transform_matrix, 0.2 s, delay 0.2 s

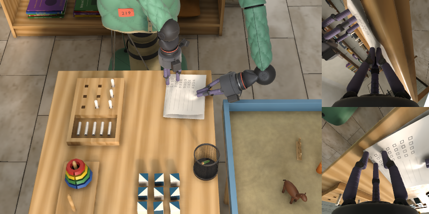R 505 146 14, 0 3 -100, 8 100 3, 36. L 589 252 19, 0 -90 -43, 0 43 -90, 4. Camera 1702 172 1357, -62 -4 -79, -2 100 -3
right matrix: -0.997 0.078 0.004 0.505 0.078 0.997 0.028 0.146 -0.002 0.028 -1.000 0.014; gripper: 0.036
left matrix: -1.000 -0.001 0.002 0.589 -0.002 0.434 -0.901 0.252 0.000 -0.901 -0.434 0.019; gripper: 0.004

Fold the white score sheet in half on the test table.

right matrix: -0.997 0.077 0.001 0.538 0.077 0.997 0.027 0.143 0.001 0.027 -1.000 0.032
left matrix: -1.000 -0.002 0.001 0.588 -0.002 0.438 -0.899 0.252 0.002 -0.899 -0.438 0.016; gripper: 0.007
